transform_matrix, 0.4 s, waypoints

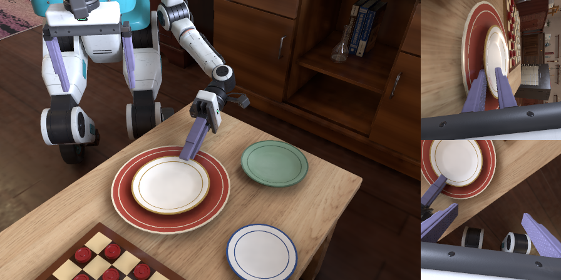R 435 71 678, 0 0 -100, 0 -100 0, 128. L 462 250 465, 81 -46 -36, 32 -18 93, 18. Camera 1153 229 1115, -75 9 -65, 11 99 1
right matrix: 1.000 -0.001 0.000 0.435 -0.001 -1.000 0.000 0.071 0.000 0.000 -1.000 0.678; gripper: 0.128
left matrix: 0.499 0.316 0.807 0.462 0.867 -0.182 -0.465 0.250 0.000 0.931 -0.364 0.465; gripper: 0.018

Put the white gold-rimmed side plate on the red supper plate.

left matrix: 0.499 0.315 0.807 0.456 0.867 -0.180 -0.465 0.252 -0.001 0.932 -0.363 0.465
